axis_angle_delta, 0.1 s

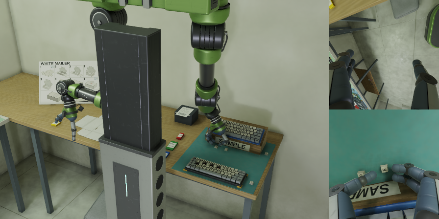R 500 -145 821, -1 0 -100, 16 99 0, 29, tips 0 -23 129, 12 23 130, -12 23 130. L 47 524 976, -4 36 -93, -27 -90 -33, 126, tips 0 75 145, 12 -74 147, -12 -74 147. Base. Camera -1126 -686 1933, 78 42 -47, 47 -88 0

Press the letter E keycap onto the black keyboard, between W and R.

right position: 0.2 0.0 -1.6; rotation: 0.04 -0.11 0.99 0.7; gripper: 2.7; thumb: 0.0 0.2 0.0; index: 0.0 -0.1 0.0; middle: 0.0 0.0 -0.1
left position: 0.0 0.0 0.0
base: 0.0 0.0 0.0
